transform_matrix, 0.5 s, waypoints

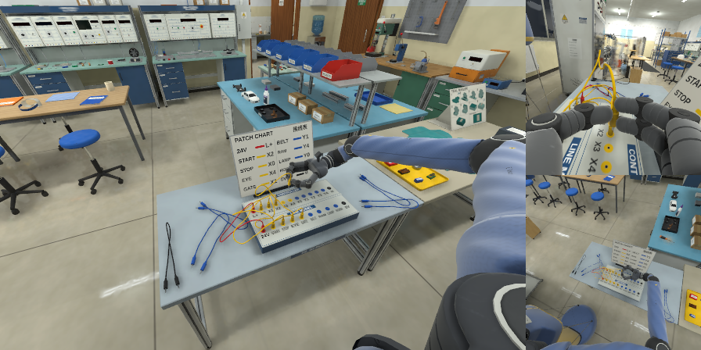R 735 -421 166, -5 98 -19, 100 5 3, 3, tips 0 -12 159, 15 10 159, -15 15 162. Base. Head -23 38. Camera 135 -43 751, 72 -30 -62, -39 -92 0
matrix: -0.036 0.998 -0.046 0.735 0.186 0.052 0.981 -0.421 0.982 0.027 -0.188 0.166; gripper: 0.003; thumb: 0.000 -0.012 0.159; index: 0.015 0.010 0.159; middle: -0.015 0.015 0.162
base: 0.000 0.000 0.000
head: -0.401 0.665

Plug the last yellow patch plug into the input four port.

matrix: -0.032 0.999 0.006 0.735 0.152 -0.001 0.988 -0.430 0.988 0.032 -0.152 0.107; gripper: 0.000; thumb: 0.000 -0.001 0.152; index: 0.015 0.004 0.155; middle: -0.015 0.002 0.155
base: 0.000 0.000 -0.001
head: -0.404 0.665
